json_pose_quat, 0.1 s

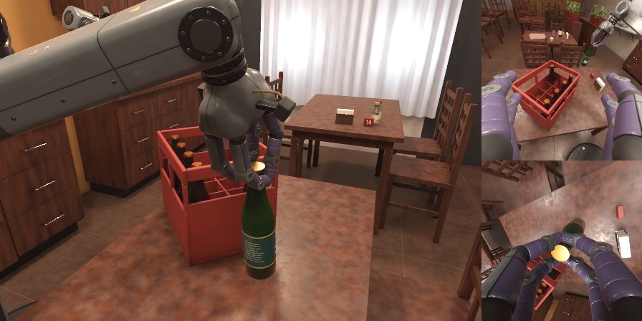R 598 -629 1169, 35 20 -91, -79 -45 -40, 0, tips 23 -6 175, 22 6 175, -22 7 175, -22 -6 174. L 471 53 1301, 50 -78 -37, -82 -57 8, 151, tips 22 88 176, 22 -88 176, -22 -88 176, -22 88 176. Camera 392 -1065 1388, 35 85 -38, 92 -38 0
{"right": {"position": [0.598, -0.629, 1.169], "rotation": [0.179, -0.846, 0.491, -0.103], "gripper": 0.000, "thumb": [0.023, -0.006, 0.175], "index": [0.022, 0.006, 0.175], "middle": [-0.022, 0.007, 0.175], "ring": [-0.022, -0.006, 0.174]}, "left": {"position": [0.471, 0.053, 1.301], "rotation": [0.290, 0.744, -0.364, 0.479], "gripper": 0.151, "thumb": [0.022, 0.088, 0.176], "index": [0.022, -0.088, 0.176], "middle": [-0.022, -0.088, 0.176], "ring": [-0.022, 0.088, 0.176]}}

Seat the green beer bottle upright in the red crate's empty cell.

{"right": {"position": [0.597, -0.628, 1.189], "thumb": [0.022, 0.023, 0.158], "index": [0.022, -0.032, 0.149], "middle": [-0.022, -0.032, 0.149], "ring": [-0.022, 0.031, 0.150]}, "left": {"position": [0.470, 0.053, 1.321]}}
